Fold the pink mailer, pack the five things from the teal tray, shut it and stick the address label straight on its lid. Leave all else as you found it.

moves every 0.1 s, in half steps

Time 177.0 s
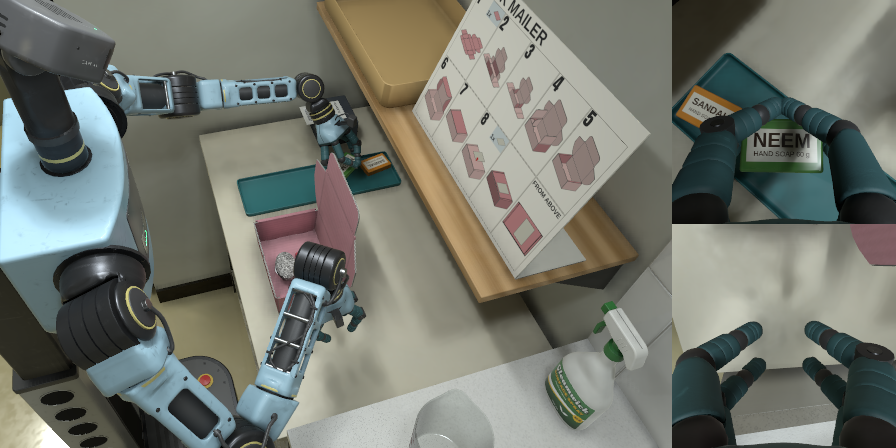C551 R510740381516598507590482539034t518475631i519525631m481525631r481475631e472714312 L521755503552578466447499415000t519503630i519493631m481456631r481541631e420702497

L496496500
hold
hold
hold
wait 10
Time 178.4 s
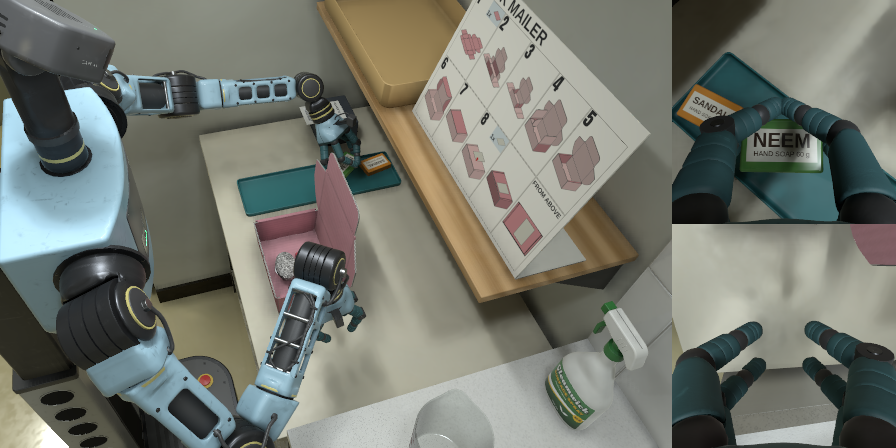C551 R510740381516598507590482539034t518475631i519525631m481525631r481475631e472714312 L521755504552578466447499415000t519503630i519493631m481456631r481541631e420702497

L489454495500496500500
L475418493500492500500e455478534
L439412489501482498500
L402436483498476499500
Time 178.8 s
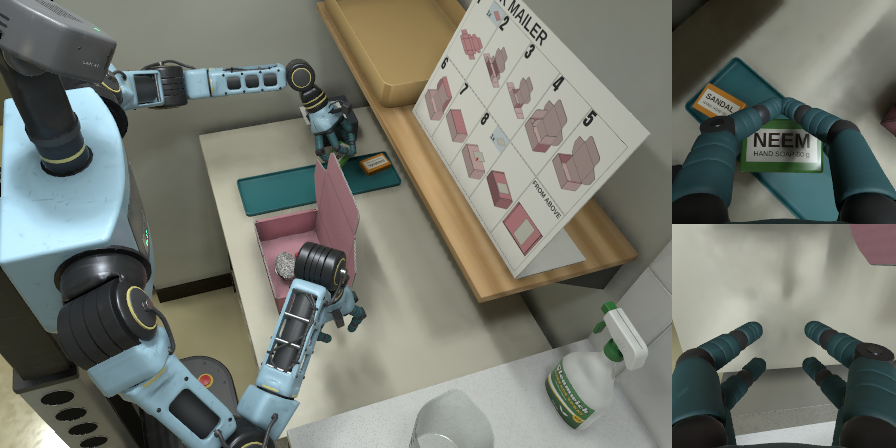C551 R510740381516598507590483539034t518475631i519525631m481525631r481475631e472714312 L516744503555579471453500412000t519503630i519493631m481456631r481541631e413699502

L375464479498472499500
L366484475498470499500
L366496470500468500500
L370500461499468502500
